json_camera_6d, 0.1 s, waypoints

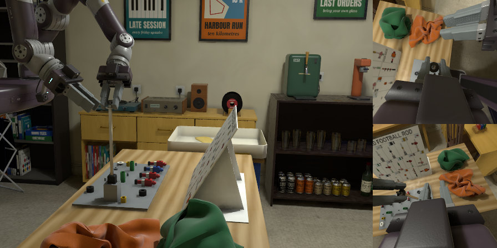R -252 -51 990, 76 64 -4, -22 19 -96, 26. L -223 -58 1083, -8 88 -48, -99 -4 10, 25. Base. Camera 466, 2 -98 -20
{"right": {"position": [-0.252, -0.051, 0.990], "rotation": [0.608, -0.742, -0.283, -0.215, 0.189, -0.958], "gripper": 0.026}, "left": {"position": [-0.223, -0.058, 1.083], "rotation": [-0.075, -0.482, -0.873, -0.994, -0.036, 0.105], "gripper": 0.025}, "base": [0.000, 0.000, 0.000]}

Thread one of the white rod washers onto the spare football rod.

{"right": {"position": [-0.252, -0.050, 0.990], "rotation": [0.617, -0.735, -0.280, -0.214, 0.185, -0.959], "gripper": 0.026}, "left": {"position": [-0.224, -0.033, 1.088], "rotation": [-0.075, -0.483, -0.872, -0.994, -0.035, 0.105], "gripper": 0.018}, "base": [0.000, 0.000, 0.000]}
